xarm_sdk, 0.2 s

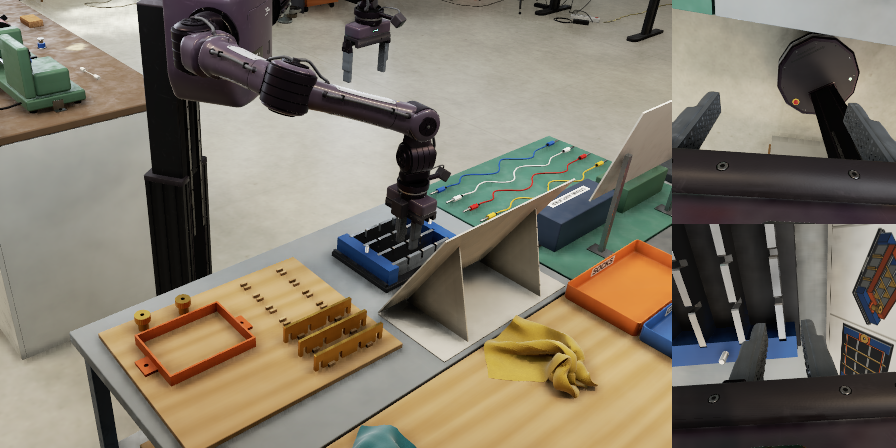R 569 -245 109, 1 0 -100, 82 -57 0, 29. L 386 49 378, 0 0 -100, -51 -86 0, 110. Base. Camera 722 -1591 962, -20 83 -52, 97 26 5
right.set_servo_cartesian([568.7, -244.5, 108.9, 179.8, -0.3, 55.2])
right.set_gripper_position(224)
left.set_servo_cartesian([386.3, 48.9, 378.0, -179.8, 0.1, -30.6])
left.set_gripper_position(850)
base.move(0.0, 0.0, 0.0)

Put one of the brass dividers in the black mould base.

right.set_servo_cartesian([542.1, -289.6, 108.0, 180.2, -0.3, 54.9])
right.set_gripper_position(236)
left.set_servo_cartesian([386.2, 47.9, 378.2, -179.7, 0.1, -30.6])
base.move(0.0, 0.1, 0.0)
